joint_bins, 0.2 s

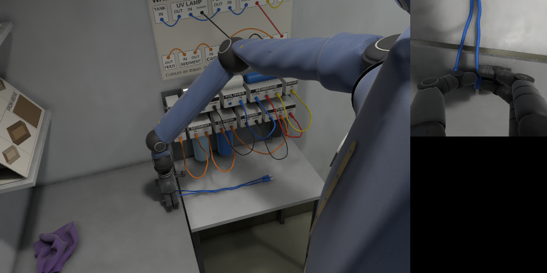R joints 77 34 -123 75 -49 -8 3, 809 -350 763, 7 -8 -99, -65 75 -11, 3, tips 0 -15 157, 15 7 160, -15 13 159. Torso joints 933. Base. Camera 152 473 1883, 38 -70 -61, -91 -41 -9

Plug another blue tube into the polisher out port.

133 132 130 138 123 126 132 0 128 128 128 128 128 128 128 127 128 128 128 128 128
